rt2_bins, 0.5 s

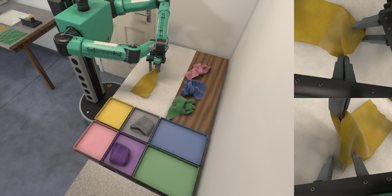R 502 113 38, 25 -61 -75, -66 -68 33, 42. L 562 73 113, -1 -4 -100, 3 100 -4, 2. Base. Camera 894 -853 1013, -26 56 -79, 91 42 0

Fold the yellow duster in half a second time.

0 131 127 130 128 128 128 189 128 128 128 128 128 128 244 128 128 128
